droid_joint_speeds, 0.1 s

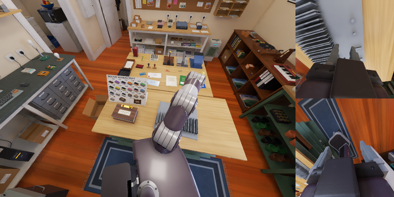R joints 50 6 28 116 0 28 -16, 255 -418 307, 1 -1 -100, -56 -83 0, 94. L joints 47 56 24 74 -1 26 83, 359 515 111, -1 0 -100, 77 64 -1, 37. Torso joints 912. Base. Head 80 53. Camera -46 73 925, 10 59 -80, 99 -17 0

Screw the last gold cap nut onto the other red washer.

[0.00, 0.00, 0.00, 0.00, 0.00, 0.00, 0.00, 0.00, -0.43, 0.73, -0.39, -0.83, -0.02, 0.51, 1.11, 0.61, 0.000, 0.000, 0.000, 0.00, 0.00, 0.00]
